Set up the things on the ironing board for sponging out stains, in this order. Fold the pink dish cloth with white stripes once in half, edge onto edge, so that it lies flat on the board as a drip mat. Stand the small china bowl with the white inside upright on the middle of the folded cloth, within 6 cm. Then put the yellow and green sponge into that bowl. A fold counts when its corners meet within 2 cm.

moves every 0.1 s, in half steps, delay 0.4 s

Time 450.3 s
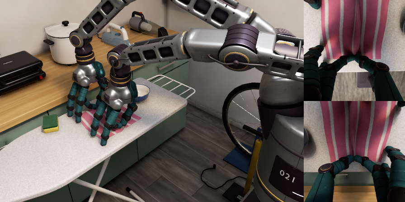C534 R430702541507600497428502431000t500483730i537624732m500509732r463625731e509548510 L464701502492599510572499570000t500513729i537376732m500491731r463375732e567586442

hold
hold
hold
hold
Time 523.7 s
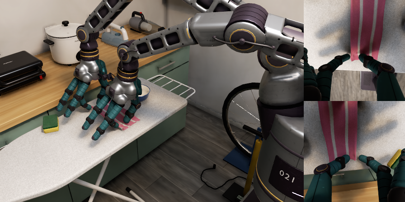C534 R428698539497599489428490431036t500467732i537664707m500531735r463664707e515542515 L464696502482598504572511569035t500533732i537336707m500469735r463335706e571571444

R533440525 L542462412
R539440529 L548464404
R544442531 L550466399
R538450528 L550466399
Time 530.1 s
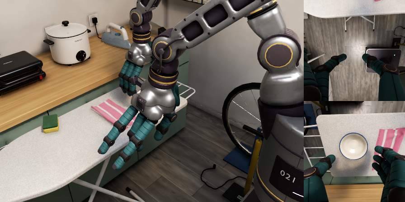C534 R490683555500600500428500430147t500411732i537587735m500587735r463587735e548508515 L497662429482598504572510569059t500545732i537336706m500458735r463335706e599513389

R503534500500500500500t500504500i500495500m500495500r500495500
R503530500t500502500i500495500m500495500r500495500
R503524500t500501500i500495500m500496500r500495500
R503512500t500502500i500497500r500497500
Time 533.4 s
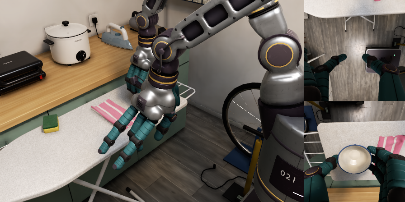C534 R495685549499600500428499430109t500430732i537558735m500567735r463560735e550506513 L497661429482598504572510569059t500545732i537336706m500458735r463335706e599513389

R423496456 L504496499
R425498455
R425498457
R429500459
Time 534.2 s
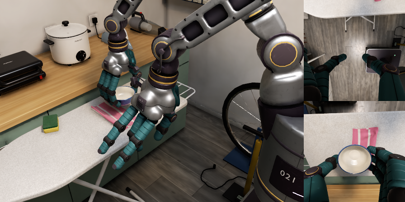C534 R464684532501600500428501431109t500430732i537558735m500567735r463560735e535514507 L497662429482598504572511569059t500545732i537336706m500458735r463335706e599513390

R504530502
R503522500
R503514500
R504510499
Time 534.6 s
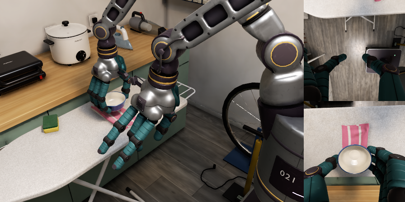C534 R455688528502600500428501431109t500430732i537558735m500567735r463560735e528520505 L497662429482598504572510569059t500545732i537336706m500458735r463335706e599513390

hold
hold
R504494502
hold
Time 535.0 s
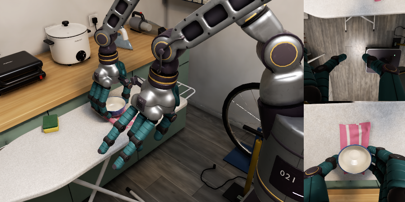C534 R455695528500600500428500430109t500430732i537558735m500567735r463560735e525523506 L497662429482598504572510569059t500545732i537336706m500458735r463335706e599513389

hold
hold
hold
Rt500513498i500496499m500487498r500495499
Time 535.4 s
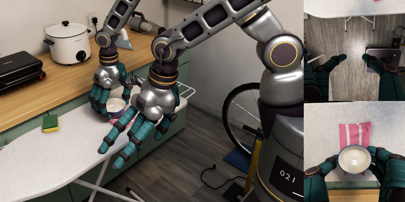C534 R455696528500600500428500430109t500430732i537558735m500567735r463560735e525523506 L497662429482598504572510569059t500545732i537336706m500458735r463335706e599513389

R503498500t500513499m500489499
Rt500504500i500499500m500496500r500498500
Rt500498500i500502500m500500501r500501500
Rt500497500i500503500m500501500r500502500
Rt500497500i500504500m500501500r500502500
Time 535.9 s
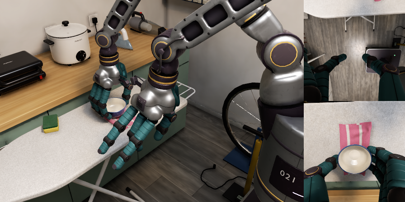C534 R455696528500600500428500430109t500430732i537558735m500567735r463560735e525523506 L497662429482598504572510569059t500545732i537336706m500458735r463335706e599513389

Rt500497501i500504501m500502500r500503500
Rt500493501i500508501m500505500r500507500
Rt500489500i500517500m500511499r500515500
Rt500486500i500520500m500514500r500519500
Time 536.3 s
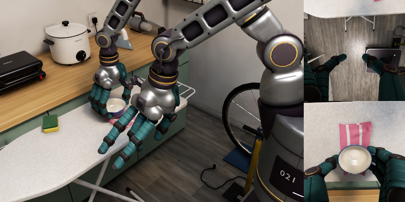C534 R455697528500600500428500430111t500430732i537558734m500569735r463561735e525523506 L497662429482598504572510569059t500545732i537336706m500458735r463335706e599513389

Rt500490500m500510500
Rt500496500m500503500
Rt500500499
hold
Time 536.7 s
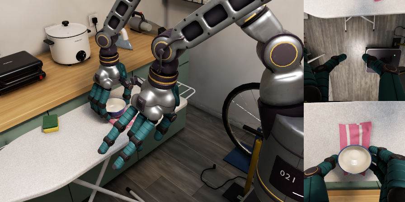C534 R455697528500600500428500430123t500423733i537568735m500575735r463569735e525523506 L497662429482598504572510569059t500545732i537336706m500458735r463335706e599513389

hold
R503492500t500497500i500503500m500502500r500502500
R503472500t500492500i500508500m500508500r500508500
R504448499t500492500i500508500
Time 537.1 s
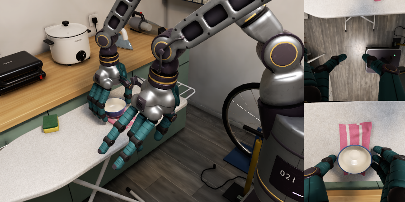C534 R455697528500600500428500430141t500414733i537582735m500583735r463582735e525523506 L497662429482598504572510569059t500545732i537336706m500458735r463335706e599513389

R504436499
R503436500
R501440499
R500444500
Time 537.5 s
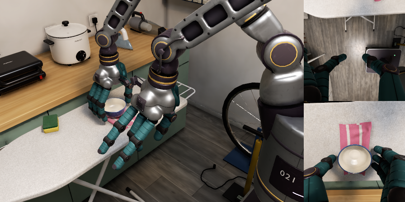C534 R455696528500600500428500430142t500414732i537584735m500584735r463584735e526522506 L497662429482598504572510569059t500545732i537336706m500458735r463335706e599513389

R501464499
R503484500
hold
hold
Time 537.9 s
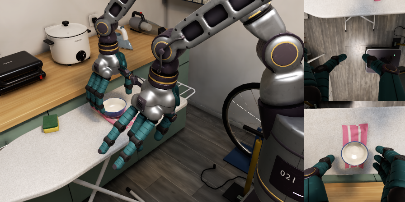C534 R455682528499600500428500430155t500407732i537590735m500590735r463590735e533515505 L497662429482598504572510569059t500545732i537336706m500458735r463335706e599513389

Rt500499500r500501500
Rt500495501i500512499m500504500r500513499
Rt500489502i500529495m500513501r500533495
Rt500484502i500549487m500521500r500552485
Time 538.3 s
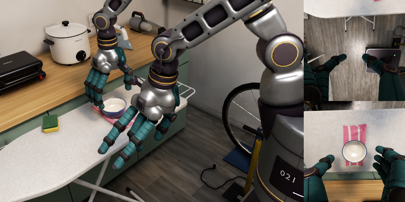C534 R455678528500600500428500430155t500407732i537590735m500590735r463590735e535514505 L497662429482598504572510569059t500545732i537336706m500458735r463335706e599513389

Rt500479499i500556476m500520499r500548481
Rt500483498i500542477m500512499r500533482
Rt500491498i500522485
Ri500509493r500511492
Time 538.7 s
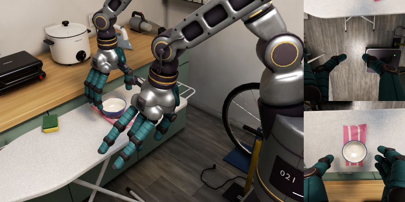C534 R455678528500600500428500430166t500402733i537604734m500596736r463605734e535514505 L497662429482598504572510569059t500545732i537336706m500458735r463335706e599513389

Rt500499500
R499496499500502500500t500503500m500497500r500506495
R474496491500508500500t500509500m500492500
R444494483499512501500t500512500m500489500
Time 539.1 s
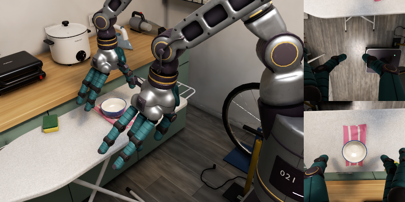C534 R455678528500600500428500430202t500382732i537661709m500616735r463655713e535514505 L497662429482598504572510569059t500545732i537336706m500458735r463335706e599513389

R429494477499516501500t500511500m500489500
R428494479501516501500t500508500m500489500
R430494479500516503500t500506500m500489500
R432492480501516504500t500506500m500490500
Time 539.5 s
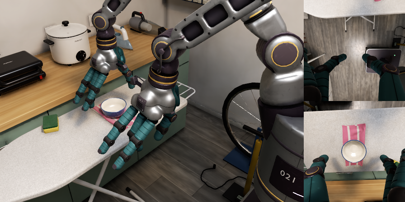C534 R453678527500600500426500432199t500385732i537665706m500612735r463663707e533515504 L497662429482598504572510569059t500545732i537336706m500458735r463335706e599513389

R433492479501516504500t500506500m500490500
R431492476500514506500t500507500m500489500
R429494477500514506500t500508499m500489499
R430494479500516503500t500508499m500489499
